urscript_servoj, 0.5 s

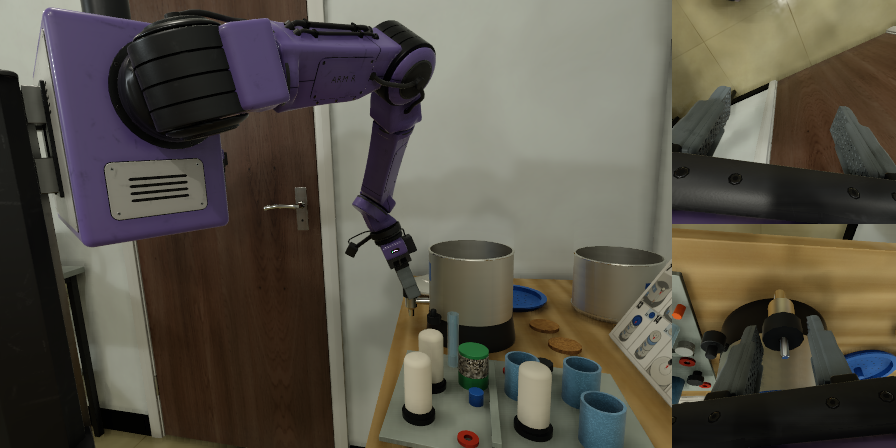R joints 103 6 39 84 73 60 -78, 558 -109 98, 28 -23 -93, 64 77 0, 43. L joints 149 111 46 136 -35 -146 90, 325 385 312, 0 0 -100, 0 100 0, 94. Torso joints 845. Base. Camera -81 -647 398, 62 77 -17, 77 -64 -6
servoj([1.7983, 0.1075, 0.6750, 1.4613, 1.2704, 1.0484, -1.3593]) # right
rq_move(139) # right
servoj([2.5982, 1.9311, 0.8025, 2.3654, -0.6117, -2.5412, 1.5705]) # left
rq_move(0) # left
set_torso([0.845])
set_base([0.000, 0.000, 0.0000])

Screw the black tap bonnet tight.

servoj([1.8125, 0.1285, 0.6674, 1.5037, 1.2405, 0.9962, -1.4133]) # right
rq_move(169) # right
set_base([0.000, 0.000, -0.0003])
